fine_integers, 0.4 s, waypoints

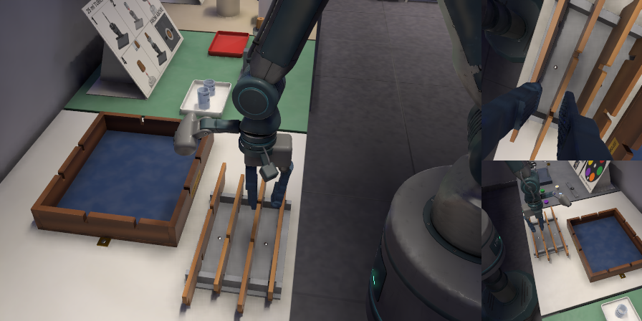R 415 -10 954, -1 -1 -100, 97 24 -1, 26. Camera 242 648 1597, 23 -74 -63, -95 -31 1
41518,-998,95355,19306,24774,-267,2629

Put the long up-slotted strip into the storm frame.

42145,1473,94009,20502,23770,26,2629
